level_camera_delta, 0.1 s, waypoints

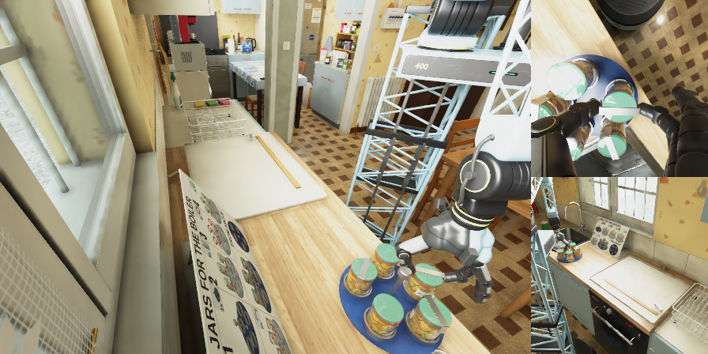R 391 494 326, 0 100 1, 97 0 -26, 58, tips 0 -42 168, 30 95 176, 0 39 170, -30 94 176. Camera 589, 1 57 82, 100 -2 0

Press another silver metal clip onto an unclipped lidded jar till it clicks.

R500510500500499500485t500511497i500500500m500483495r500500500
